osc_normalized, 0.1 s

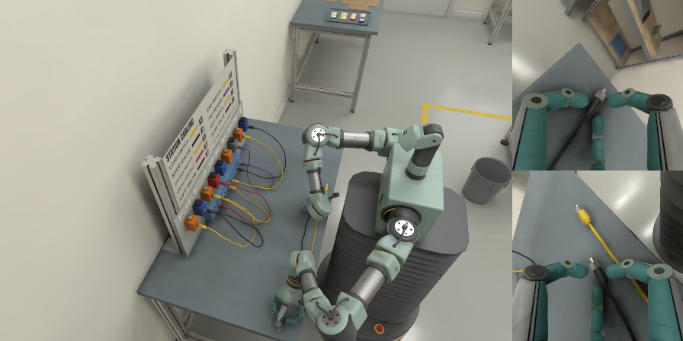R 349 -59 11, 16 -66 -74, -17 71 -68, 31, tips 0 -24 133, 21 10 131, -20 11 132. L 356 496 11, 13 67 -73, 13 72 68, 31, tips 0 24 133, 21 -11 132, -21 -11 132. Base. Camera 265 911 1299, 23 -62 -75, -95 -31 -3

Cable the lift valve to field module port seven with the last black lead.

[0.000, 0.000, 0.000, 0.000, 0.000, 0.000, 0.62, 0.000, 0.031, 0.000, -0.014, -0.012, 0.006, 0.020, -0.015, 0.003, 0.000, 0.000, 0.000, 0.000, 0.000, 0.000, 0.62, 0.000, -0.031, 0.000, -0.019, 0.009, 0.003, 0.027, 0.012, 0.004, 0.000, 0.000, 0.000]
